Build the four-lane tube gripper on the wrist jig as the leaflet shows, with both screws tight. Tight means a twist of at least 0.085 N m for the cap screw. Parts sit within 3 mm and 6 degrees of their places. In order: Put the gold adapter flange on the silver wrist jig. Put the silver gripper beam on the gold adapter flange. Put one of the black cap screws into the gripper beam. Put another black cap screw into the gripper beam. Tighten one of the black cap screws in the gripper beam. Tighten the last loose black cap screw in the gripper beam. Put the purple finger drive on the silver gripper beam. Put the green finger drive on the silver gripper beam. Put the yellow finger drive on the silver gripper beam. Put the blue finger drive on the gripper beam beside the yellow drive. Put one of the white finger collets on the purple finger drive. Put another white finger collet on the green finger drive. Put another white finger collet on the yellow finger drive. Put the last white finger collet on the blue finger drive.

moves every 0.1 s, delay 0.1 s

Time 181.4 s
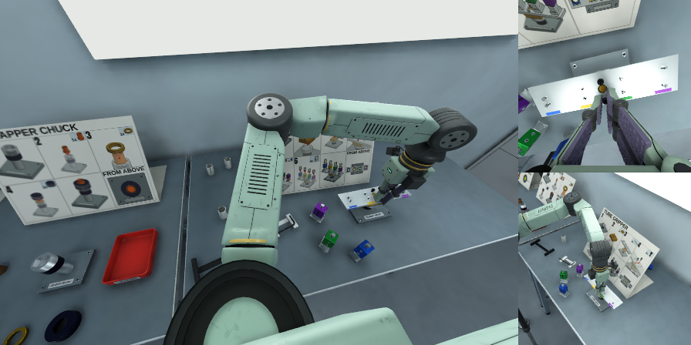C548 R598612328499600500600501492006e508552334 E488548

R500500501500552500500
R501500501500551500500
R501500501500550500500
R501500501500551500500
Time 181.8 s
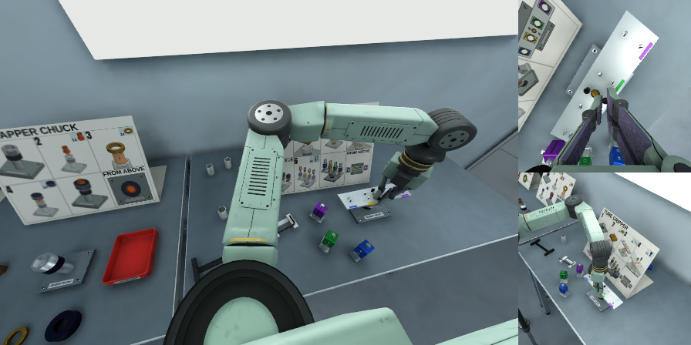C548 R598612328499600501566501425006e508556335 E488548

R500500500500550500500
R501500500500552500500
R501500500499550500500
R501500500499551500500e501511502
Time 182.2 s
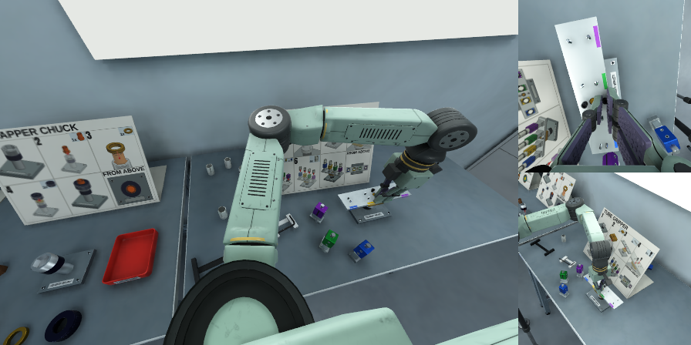C548 R598612328500600501498501400006e509559335 E488548

R500499500500551500500
R500499500500552500500
R500499500500551500500
R500500499500552500500
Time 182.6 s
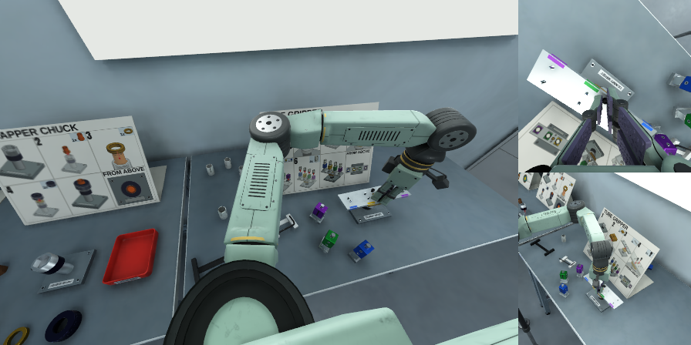C548 R599612328500600500424500435006e509564336 E488548

R500500499500551500500
R500499499500551500500
R500499499500547500500
R500499500500531500500
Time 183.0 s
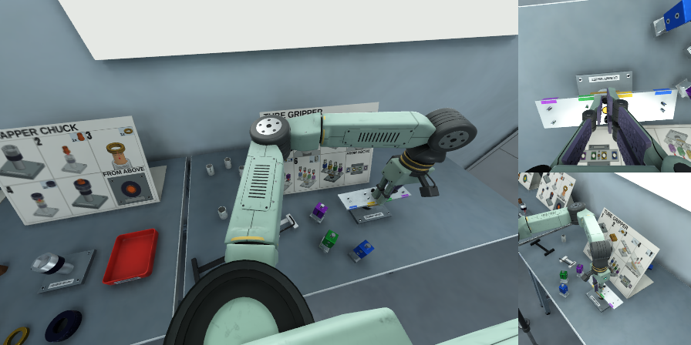C548 R599613328500600500400500494006e510565336 E488548

hold
hold
hold
hold
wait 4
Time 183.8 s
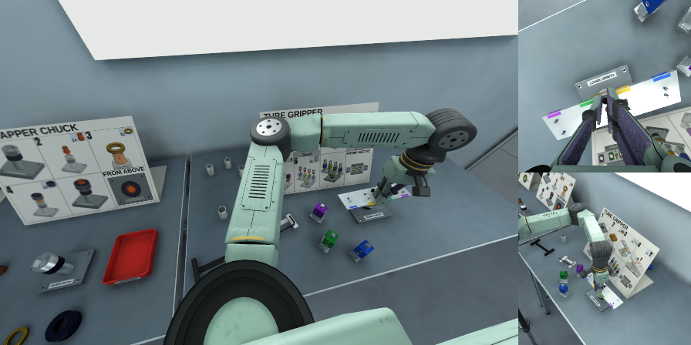C548 R599613328500600500401500512006e510566336 E488548

R500498500500500500507
hold
R500499500
hold
R500501500500489500500e500503500
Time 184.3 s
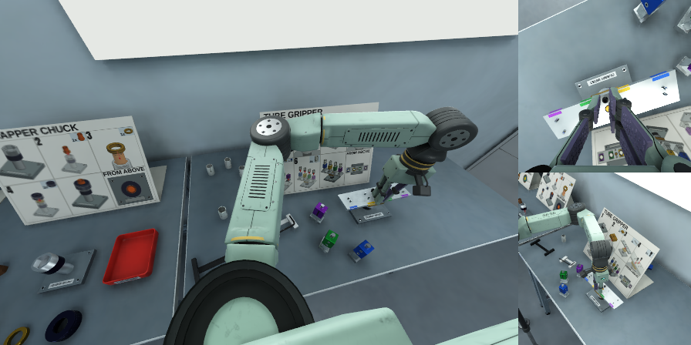C548 R599612328500600500401500512013e510566336 E488548

R500500500500469500500
R500500500500455500500
R500500501500450500500
R499500501500449500500
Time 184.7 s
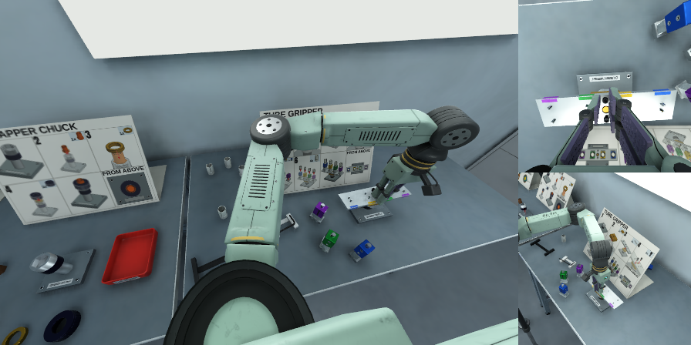C548 R599611328500600500403500474013e510565336 E488548

R500500501500449500500
R500500500500448500500e499496500
R499500500500450500500
R499500500500450500500
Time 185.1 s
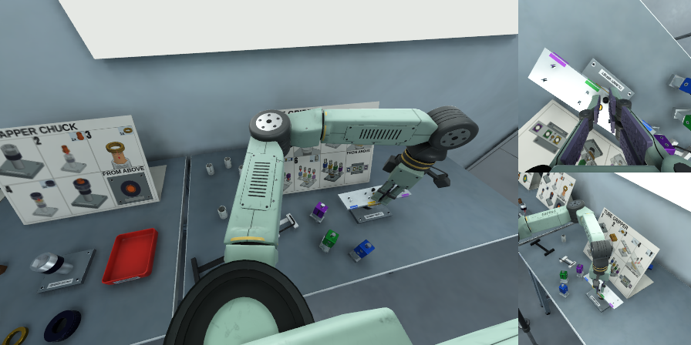C548 R599612328500600500448500415013e509562336 E488548

R499500500500448500500
R500499500500449500500
R499500500500450500500
R499500500500449500500
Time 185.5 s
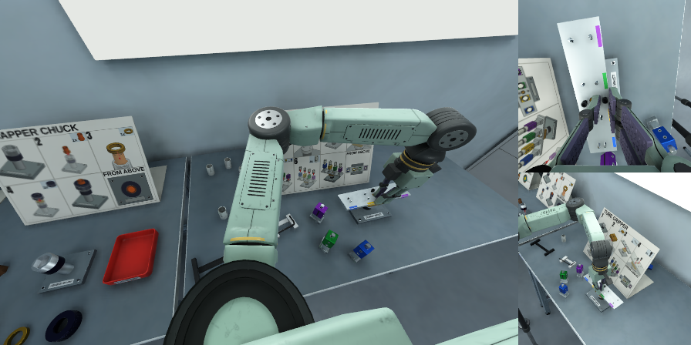C548 R598612328500600500528500404013e508559335 E488548

R499500500500448500500
R499500500500449500500
R500500499500449500500e499493498
R500499499500449500500
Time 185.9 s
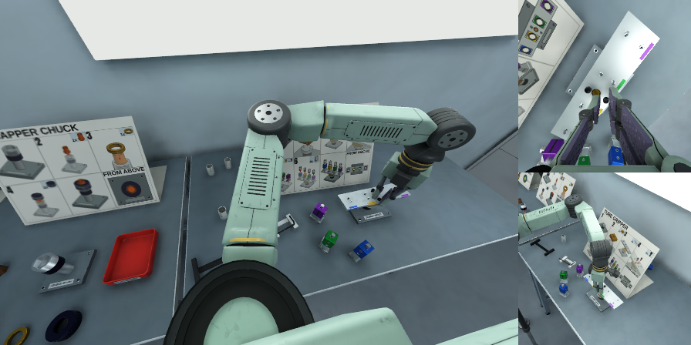C548 R598612328500600500581500441013e508555335 E488548

R500500499500449500500
R500500500500449500500
R500500500500450500500
R500500499500460500500
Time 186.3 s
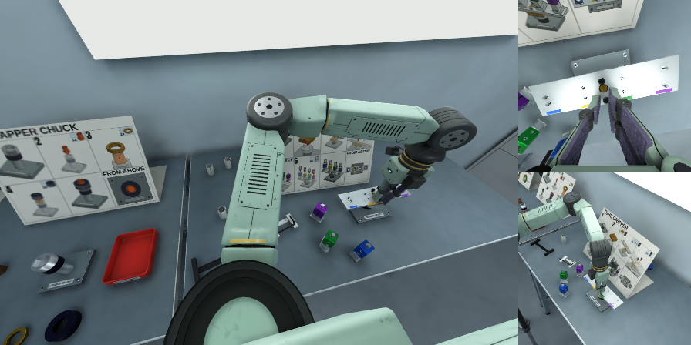C548 R598612328500600500599500512013e508551333 E488548

R500500499500480500500
R500500500500495500500
hold
hold
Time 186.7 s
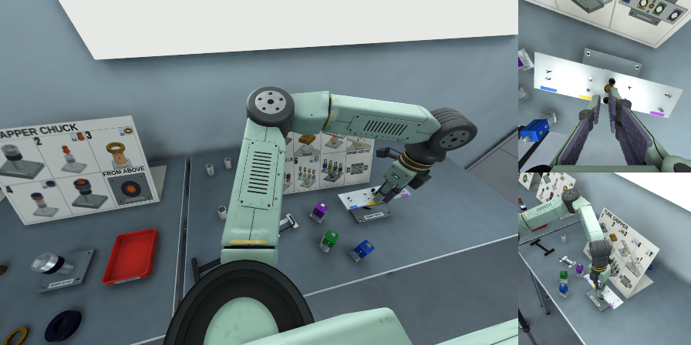C548 R598612328500600500588500547013e508548332 E488548

hold
R500500500500500500493
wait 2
R500500500
hold
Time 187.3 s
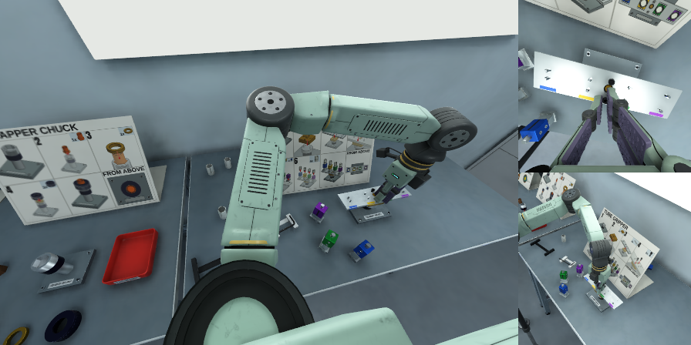C548 R598612328500600500588500547006e508548332 E488548

R500500500500500500497
hold
hold
hold
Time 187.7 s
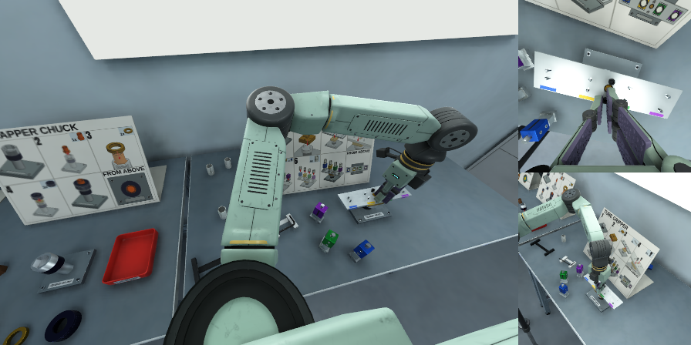C548 R598612328500600500588501547005e508548332 E488548

hold
hold
hold
R501501501500521500500
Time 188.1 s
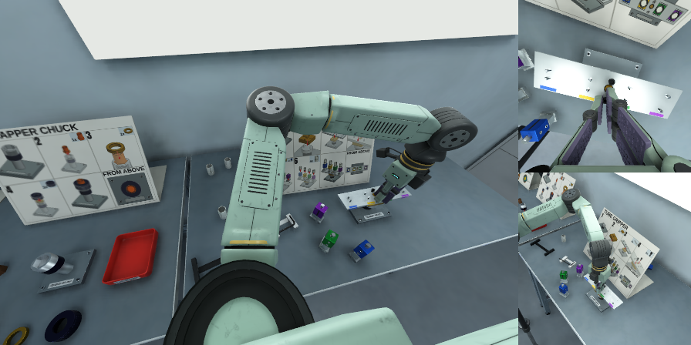C548 R598612328500600500588501547005e508548332 E488548

R501501501500542500500
R500501501500551500500e500516505
R500501501500551500500
R500501501500551499500
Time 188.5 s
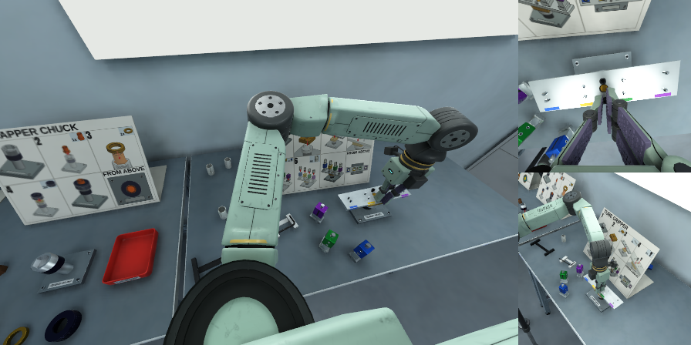C548 R598612328499600500600501501005e508552334 E488548

R500501500500552500500
R500501500500551500500
R501501500500551500500
R501501500499551500500
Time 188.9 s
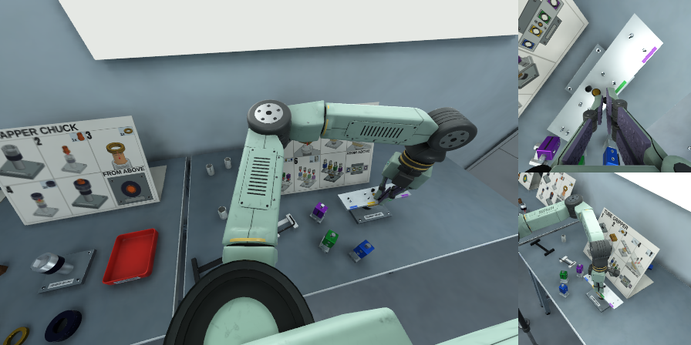C548 R598612328500600501574501432005e508556335 E488548

R501501500499552500500
R500501500500551500500
R501501500500551500500
R501501500500551500500
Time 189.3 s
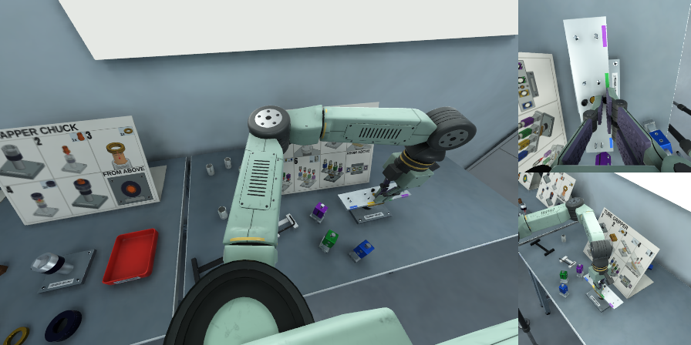C548 R598612328500600500508500400004e509560335 E488548

R501501500500551500500
R500501499500551500500e502511501
R500501499500550500500
R500501499500550500500
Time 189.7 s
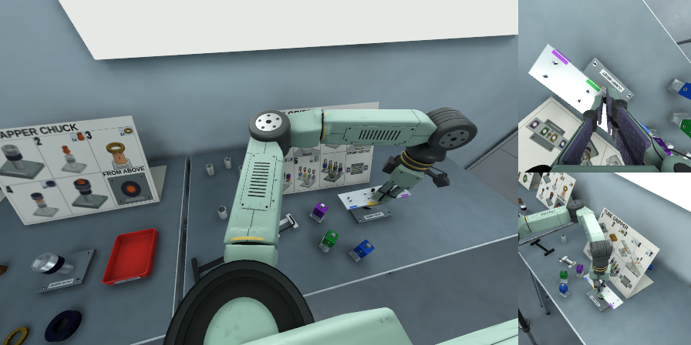C548 R599611328500600500431501428004e509563336 E488548

R500501500500551500500
R500501500500551500500
R500501500500549501500
R500501500500531501500
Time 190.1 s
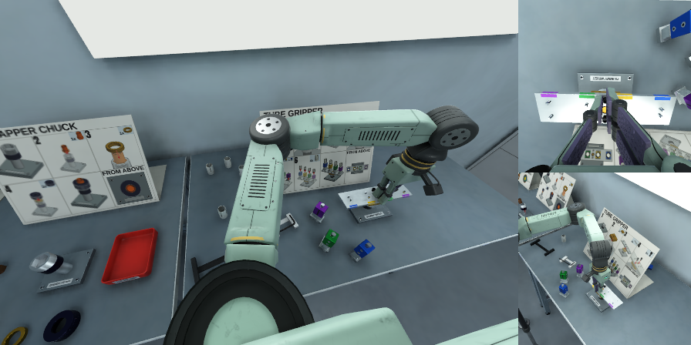C548 R599611328501600500401501485004e510565336 E488548

hold
R500501500500502500500
hold
hold
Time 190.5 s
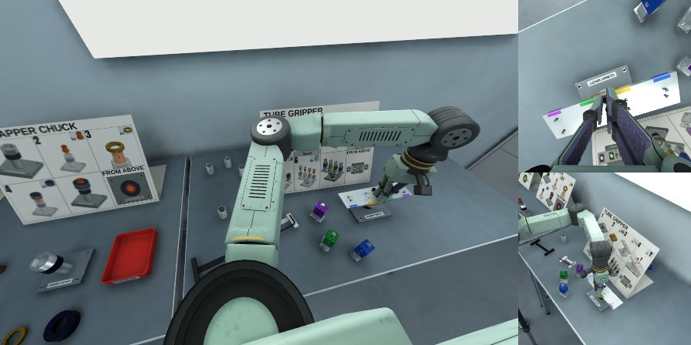C548 R599611328500600500401500513004e510566336 E488548

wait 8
R500501500500499500508
hold
hold
R500501501500500500500
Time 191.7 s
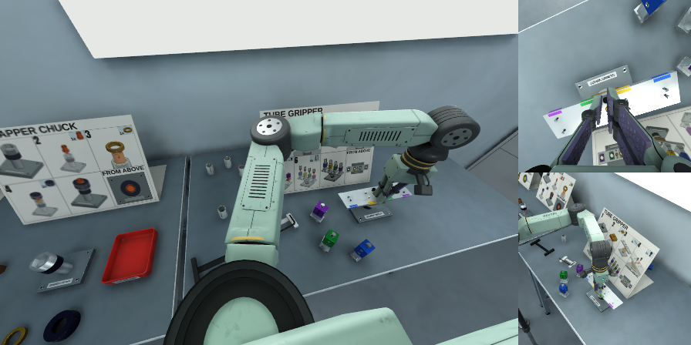C548 R599611328500600500401500512015e510566336 E488548

R500500501500489500500
R500501501500469500500
R500501500500454500500
R500501500500450500500e499497500
